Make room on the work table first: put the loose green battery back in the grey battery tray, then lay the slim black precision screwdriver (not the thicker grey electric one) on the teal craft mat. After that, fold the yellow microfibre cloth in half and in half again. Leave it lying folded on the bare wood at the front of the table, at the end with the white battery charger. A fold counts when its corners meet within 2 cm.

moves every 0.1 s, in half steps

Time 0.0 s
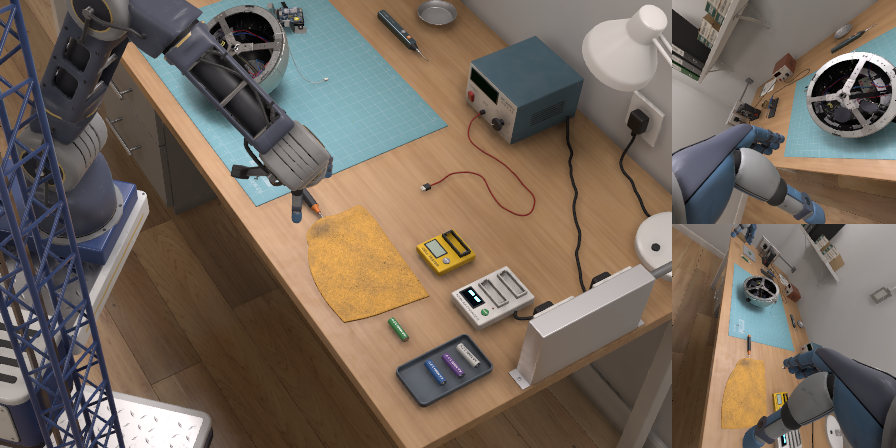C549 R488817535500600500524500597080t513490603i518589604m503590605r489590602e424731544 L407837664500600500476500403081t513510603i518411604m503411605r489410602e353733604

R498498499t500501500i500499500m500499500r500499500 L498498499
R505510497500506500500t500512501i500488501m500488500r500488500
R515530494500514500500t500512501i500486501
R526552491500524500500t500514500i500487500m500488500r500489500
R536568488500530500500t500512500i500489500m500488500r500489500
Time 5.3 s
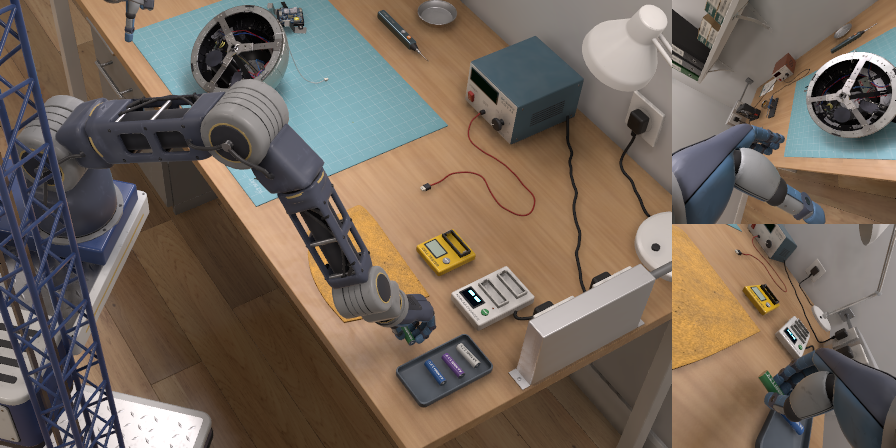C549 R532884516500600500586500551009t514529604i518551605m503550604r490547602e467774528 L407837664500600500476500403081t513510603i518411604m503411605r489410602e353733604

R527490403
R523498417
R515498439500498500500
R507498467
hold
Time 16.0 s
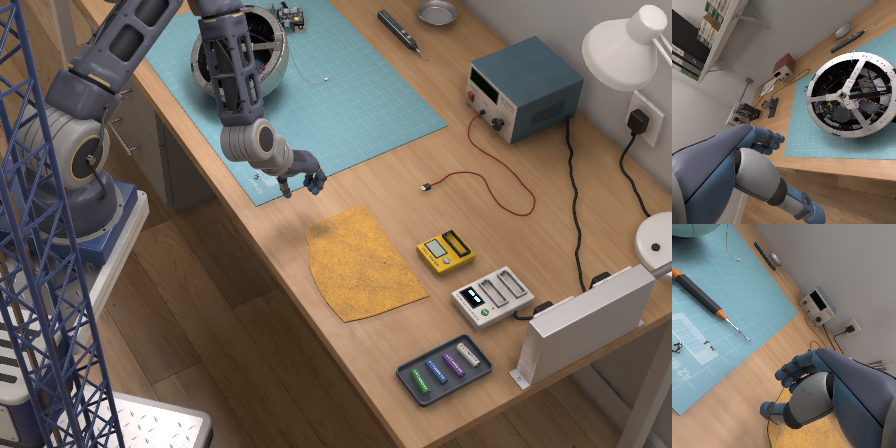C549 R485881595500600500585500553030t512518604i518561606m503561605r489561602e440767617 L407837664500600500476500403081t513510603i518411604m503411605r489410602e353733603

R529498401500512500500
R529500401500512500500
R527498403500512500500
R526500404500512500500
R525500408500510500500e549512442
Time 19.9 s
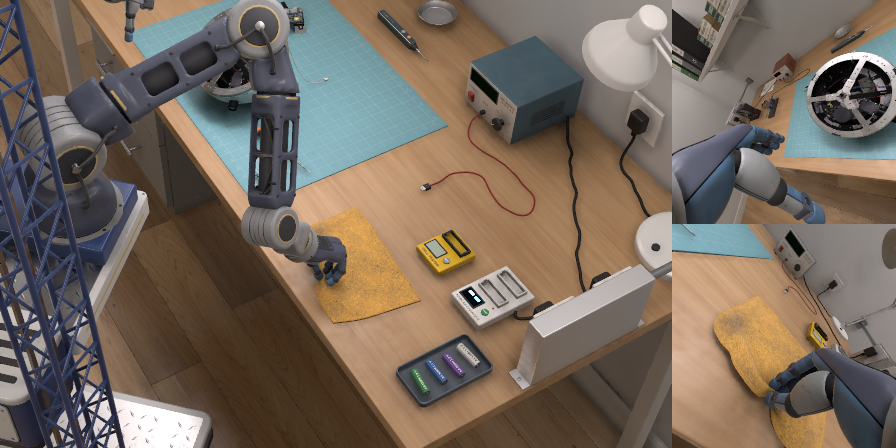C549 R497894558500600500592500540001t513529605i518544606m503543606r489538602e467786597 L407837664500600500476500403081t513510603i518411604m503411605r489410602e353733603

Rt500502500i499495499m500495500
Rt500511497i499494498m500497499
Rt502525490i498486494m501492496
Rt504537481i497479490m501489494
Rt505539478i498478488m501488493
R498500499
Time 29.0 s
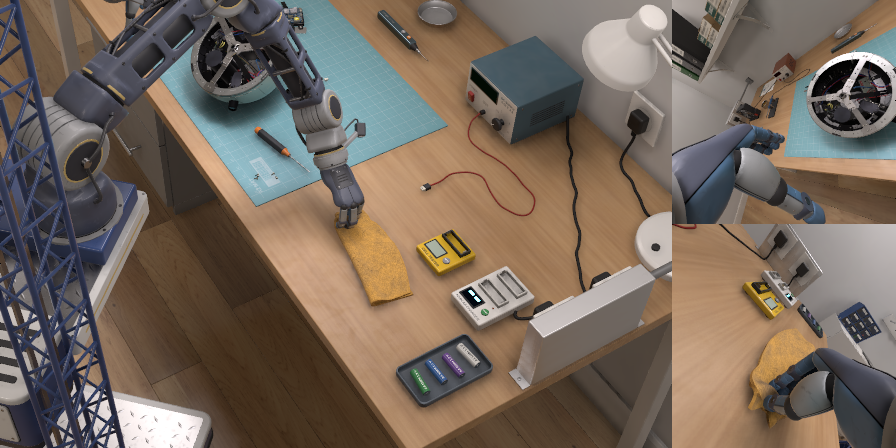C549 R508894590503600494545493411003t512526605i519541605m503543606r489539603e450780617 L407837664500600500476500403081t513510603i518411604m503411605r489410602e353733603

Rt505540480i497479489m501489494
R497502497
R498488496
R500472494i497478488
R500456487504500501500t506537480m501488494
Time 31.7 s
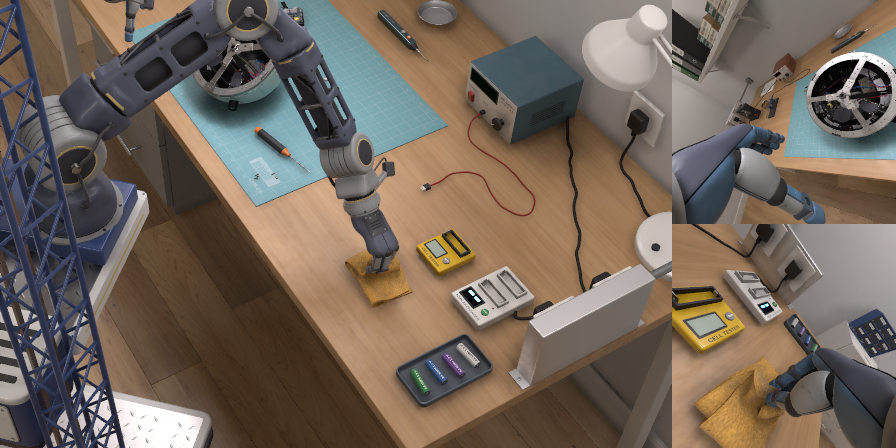C549 R522886557500600500552500415000t512530605i518542605m502541605r489538602e462773595 L407837664500600500476500403081t513510603i518411604m503411605r489410602e353733603

hold
R498512496
R501524493t505536480
R504518493t504526488i498487494m502497497r500506501
R504504493t501504497i500505500m501511500r498517501
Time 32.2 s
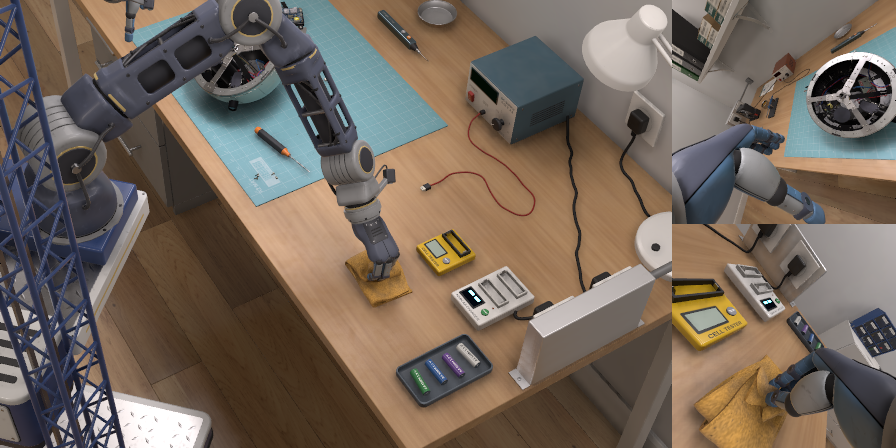C549 R522890556500600500552500415000t513531605i519543606m502542605r489541603e464776596 L407837664500600500476500403081t513510603i518411604m503411605r489410602e353733603

R502498494t500488499i500518500m500518500r499523501
R502498494t500484500i500519499m501519500r501516500
R504498493t500483500i498517498m501513500r502507499
R502498491t500493500i499507499m501506500r501504499
R502496491i499502500
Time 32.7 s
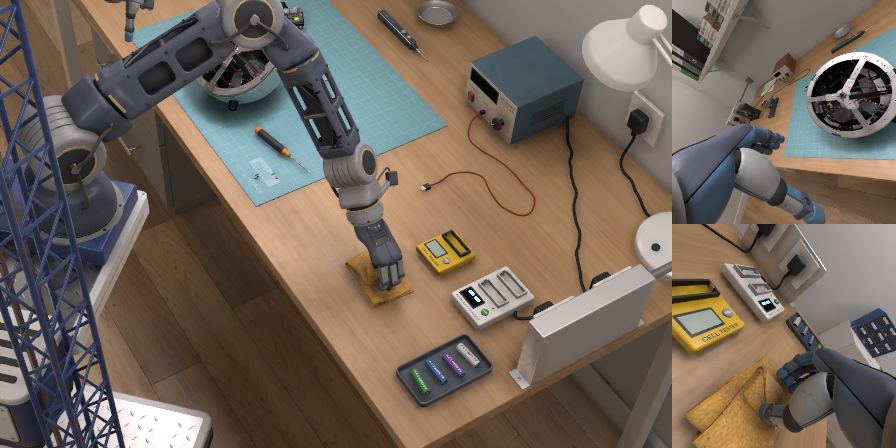C549 R523890555500600500552500415035t512515604i518564604m503563605r489561603e464777594 L407837664500600500476500403081t513510603i518411604m503411605r489410602e353733603

R502492491i500499501
R501470496
R497446500t500494500i500506500m500506500r500507500
R483424511t500492500i500508500m500508500r500508500e464436496
R464418527e447428507
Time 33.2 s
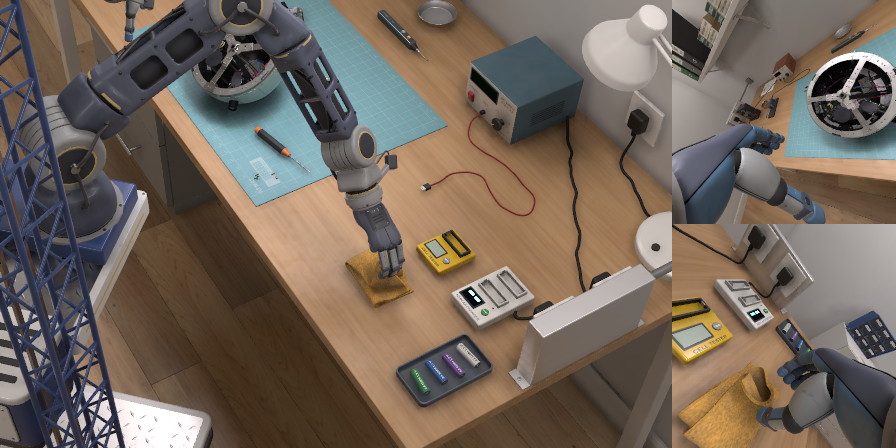C549 R521877556500600500552500415046t512510604i518569605m503569605r489569603e461768592 L407837664500600500476500403081t513510603i518411604m503411605r489410602e353733603

R444432544e438434521
R434452554e437446528
R440466549
R455476535
R476486516
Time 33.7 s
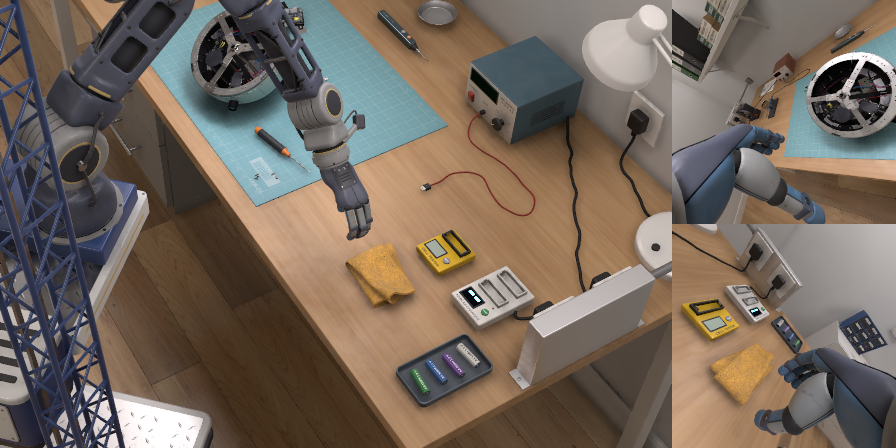C549 R507867568500600500553500415050t512508604i518571605m503571605r489571602e446754597 L407837664500600500476500403081t513510603i518411604m503411605r489410602e353733603

R490494505
R498498499500500500500
hold
R500500497500498500500t500506500i500495500m500495500r500495500
R502502494500490500500
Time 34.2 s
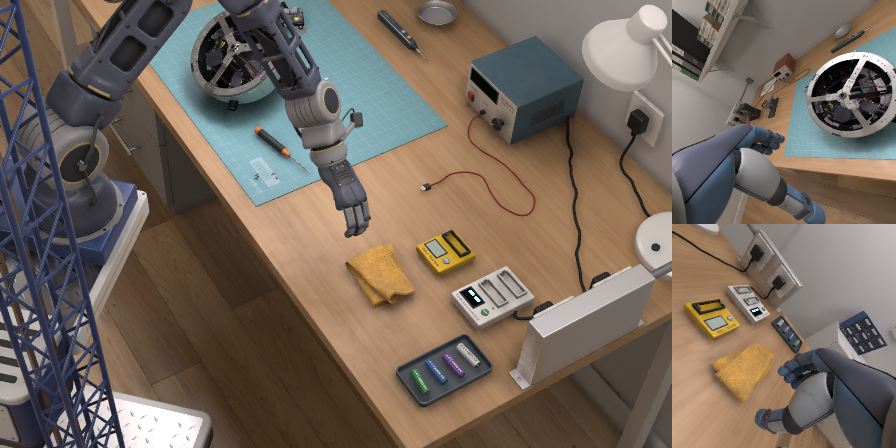C549 R507867568500600500554500416045t513510604i518568605m503568605r489568602e445754598 L407837664500600500476500403081t513510603i518411604m503411605r489410602e353733603

R505504491500482500500t500506500i500495500m500495500r500495500
R509508486500474500500i500498500m500499500
R511510483500468500500t501514498i500492499m500497499
R510512482500466500500t500505500i500497500m500498500
R508512481500464500500t501515497i500491498m500494499
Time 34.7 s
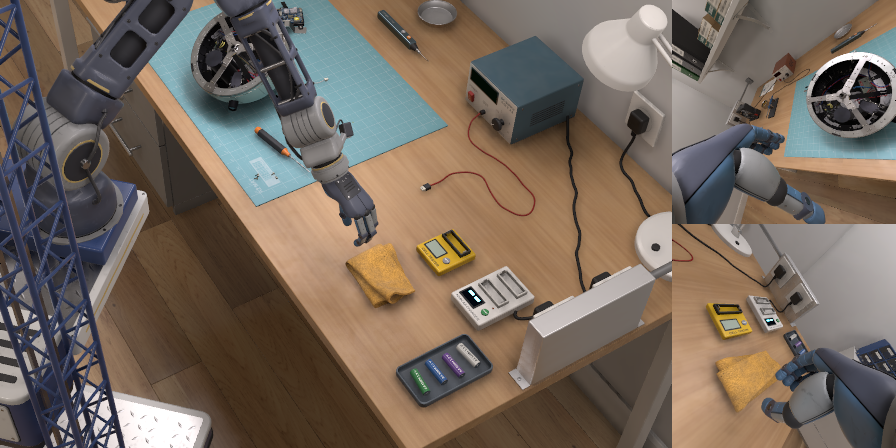C549 R510870564500600500574500433028t513521603i518561605m503564605r489565603e445759605 L407837664500600500476500403081t513510603i518411604m503411605r489410602e353733603

R510512482500464500500t499494501i500503500m500500501e492590590
R511510483501464498500e501588567
R514510483501464498500i500505501e513576540
R514510483501462498500
R513510482501462498500
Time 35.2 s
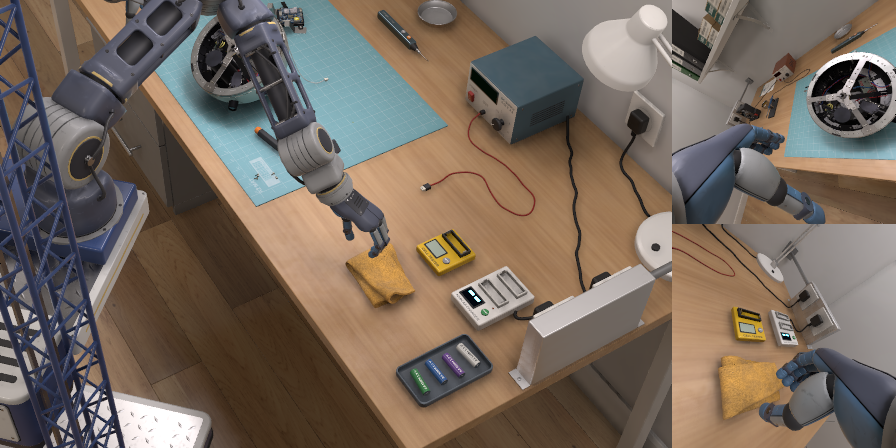C549 R514873560500600500593500463035t512516604i518564605m503564606r489565603e447780620 L407837664500600500476500403081t513510603i518411604m503411605r489410602e353733603

R511510481500464500500
R511512481500464500500
R511512483501464498500
R513512482501464498500
R511512481500464500500
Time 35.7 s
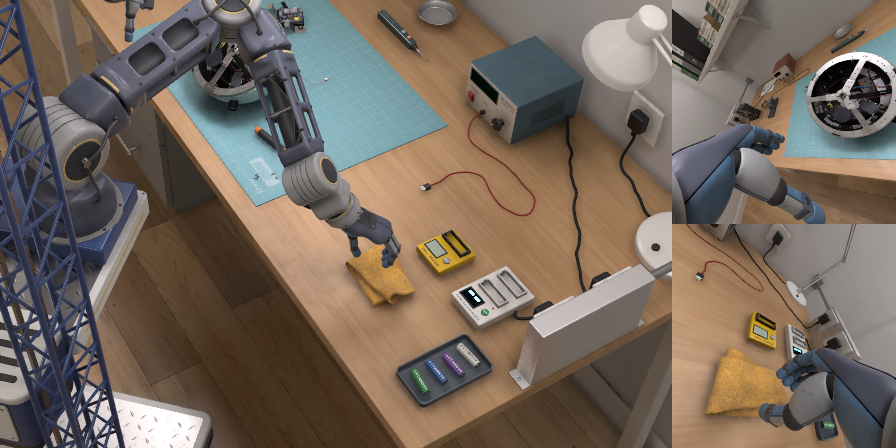C549 R517877555500600500600500496035t512516604i518564605m503564606r489565603e456791616 L407837664500600500476500403081t513510603i518411604m503411605r489410602e353733603

R511512481500464500500
R511512483500464500500
R510512482500464500500
R510510482501464498500
R513512482501464498500
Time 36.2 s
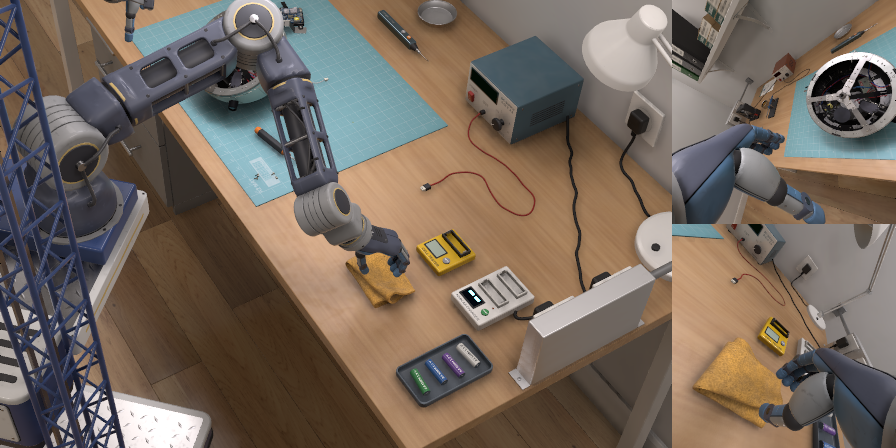C549 R520880550500600500596500529035t512516604i518564605m503564606r489565603e465797606 L407837664500600500476500403081t513510603i518411604m503411605r489410602e353733603

R513516482502464501500
R511526483502464501500
R509538484500468500500
R505544488500482500500
R501542496500494500500
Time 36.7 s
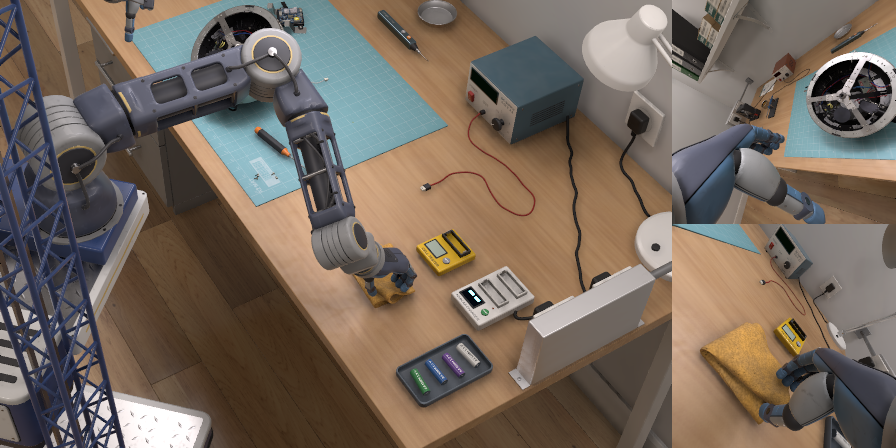C549 R523890547499600500585500552035t512516604i518564605m503564606r489565603e472805596 L407837664500600500476500403081t513510603i518411604m503411605r489410602e353733603

R500526500
hold
hold
R497498497t501505500i500495500m500495500r500494500
hold
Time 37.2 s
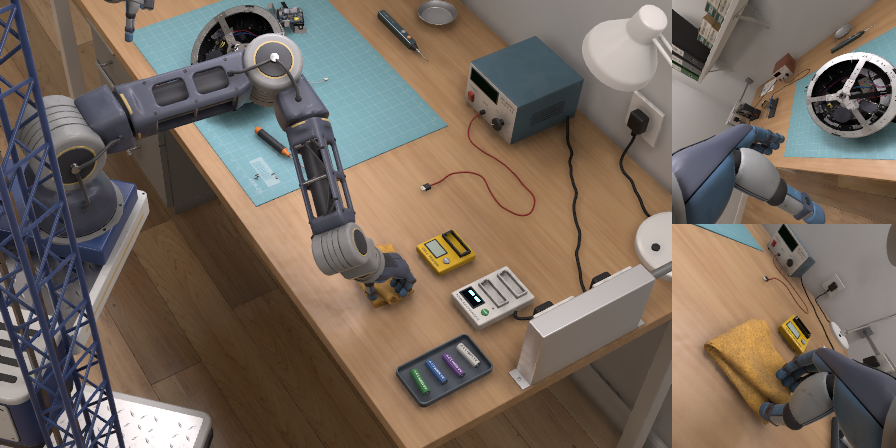C549 R523892547500600500585500553031t512518604i518561605m503561606r489562603e473807595 L407837664500600500476500403081t513510603i518411604m503411605r489410602e353733603

Rt500505500m500494500r500494500
Rt500504500i500495500m500494500r500494500
Rt500504500m500494500r500494500
Rt500504500i500495500m500494500r500494500
Rt500504500i500495500m500494500r500494500
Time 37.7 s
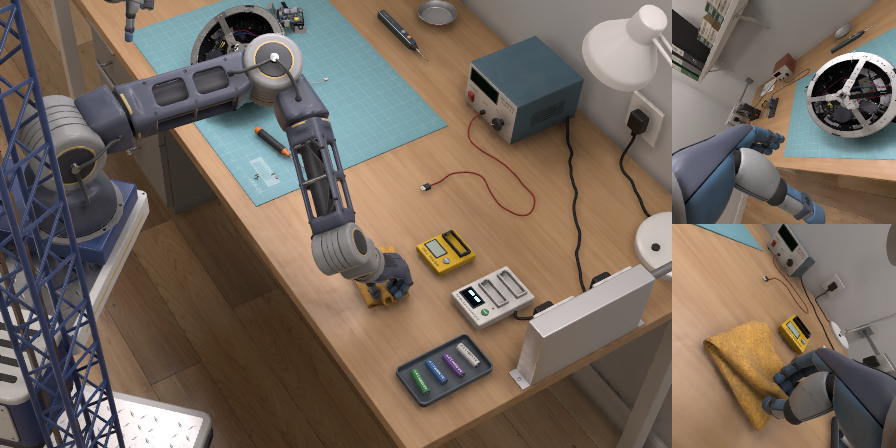C549 R523892547500600500585500552017t513524604i518554605m503553606r489552603e473807595 L407837664500600500476500403081t513510603i518411604m503411605r489410602e353733603

Rt500504500i500495500m500494500r500494500
Rt500504500i500495500m500494499r500494500
Rt500504500i500495500m500494499r500494499
Rt500505500i500495500m500494500r500494499
Rt500505500i500495500m500495500r500494500
